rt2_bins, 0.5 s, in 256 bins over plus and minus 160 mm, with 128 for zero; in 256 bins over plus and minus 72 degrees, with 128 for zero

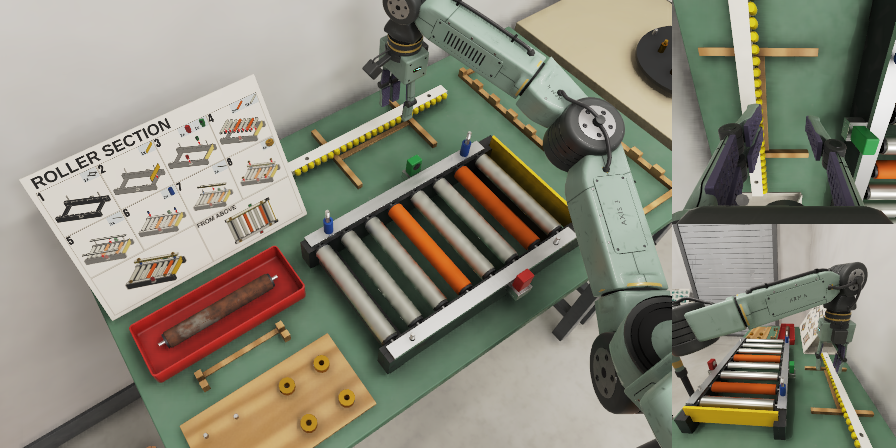R 872 -65 980, -1 0 -100, -100 0 1, 46. Base. Camera 236 486 1815, 46 -29 -84, -55 -84 -2

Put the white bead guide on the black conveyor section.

0 168 145 83 128 128 128 157 128 128 128
